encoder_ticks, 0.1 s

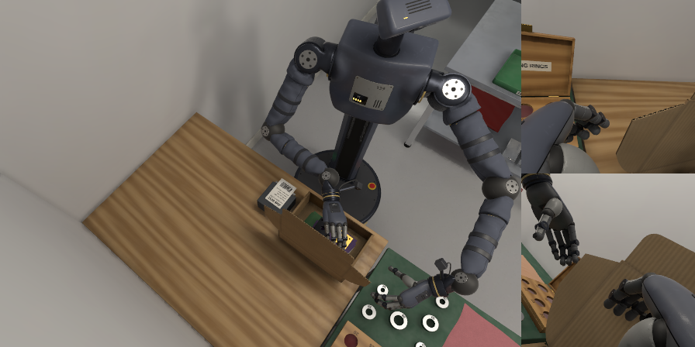R joints 29 18 -62 103 -33 -43 62, 558 70 194, 66 28 -70, 61 34 71, 67, tips 15 6 125, 21 88 126, 4 87 126, -13 88 121, -28 89 109. L joints 61 48 -66 61 129 -52 -11, 642 241 225, -20 -74 -64, -96 26 0, 90, tips 15 5 125, 21 -100 125, 4 -99 125, -13 -100 122, -28 -99 105. Torso joints 812. Base. Camera 940 4 1386, -39 -21 -89, -39 92 -5
2373,2248,1342,3225,1674,1559,2756,67,15,6,125,21,88,126,4,87,126,-13,88,121,-28,89,109,2742,2596,1295,2748,3521,1452,1919,90,15,5,125,21,-100,125,4,-99,125,-13,-100,122,-28,-99,105,812,0,0,2048

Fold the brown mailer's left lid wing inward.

2325,2207,1381,3191,1527,1570,2837,67,15,6,125,21,88,126,4,88,126,-13,88,122,-28,90,109,2738,2607,1278,2817,3501,1503,1965,90,15,6,125,21,-99,125,4,-100,125,-13,-101,122,-28,-100,105,812,0,0,2048
